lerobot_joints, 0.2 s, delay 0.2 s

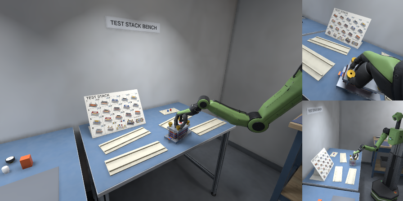R joints 23 5 89 -71 36, 631 -190 110, 16 28 -95, 86 -50 0, 12, tips 9 33 123, 26 63 126, 4 58 123, -10 43 55. Torso joints 790. Base. Camera 539 614 559, 32 -89 -32, -94 -34 1
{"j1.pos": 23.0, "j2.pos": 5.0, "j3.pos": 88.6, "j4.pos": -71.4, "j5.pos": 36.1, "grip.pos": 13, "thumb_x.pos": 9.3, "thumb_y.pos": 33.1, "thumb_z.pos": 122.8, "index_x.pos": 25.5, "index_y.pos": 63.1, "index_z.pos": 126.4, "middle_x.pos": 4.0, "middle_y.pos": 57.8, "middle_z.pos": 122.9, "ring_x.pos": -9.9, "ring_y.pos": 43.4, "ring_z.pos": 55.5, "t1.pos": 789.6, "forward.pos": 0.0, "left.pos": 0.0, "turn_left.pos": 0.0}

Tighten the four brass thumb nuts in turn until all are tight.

{"j1.pos": 23.3, "j2.pos": 4.8, "j3.pos": 88.4, "j4.pos": -71.3, "j5.pos": 36.4, "grip.pos": 16, "thumb_x.pos": 9.2, "thumb_y.pos": 30.4, "thumb_z.pos": 123.0, "index_x.pos": 26.6, "index_y.pos": 65.5, "index_z.pos": 126.3, "middle_x.pos": 3.6, "middle_y.pos": 59.8, "middle_z.pos": 122.9, "ring_x.pos": -9.9, "ring_y.pos": 43.5, "ring_z.pos": 55.4, "t1.pos": 789.6, "forward.pos": 0.1, "left.pos": 0.0, "turn_left.pos": 0.0}
